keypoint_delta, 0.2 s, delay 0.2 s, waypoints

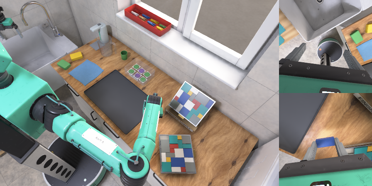R 73 984 468, 0 100 0, 100 0 -1, 51. L -854 761 975, 0 100 0, 100 0 9, 110. Base. Camera 1065, 0 83 56, 100 0 0

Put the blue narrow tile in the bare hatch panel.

R538506457507500497495500506 L499500501501500498501501501 B500500500
